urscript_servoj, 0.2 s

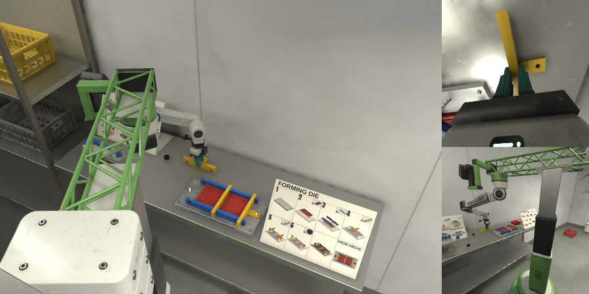R joints -24 74 116 94 -70 -66 39, 701 -184 35, 1 0 -100, 89 -46 0, 16. Torso joints 601. Base. Camera -844 -316 1475, 76 1 -65, 0 -100 -1
servoj([-0.4165, 1.2899, 2.0259, 1.6373, -1.2250, -1.1551, 0.6849])
rq_move(213)
set_torso([0.601])
set_base([0.000, 0.000, 0.0000])

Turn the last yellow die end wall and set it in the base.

servoj([-0.4280, 1.3214, 2.0015, 1.6803, -1.2465, -1.1851, 0.6742])
rq_move(255)
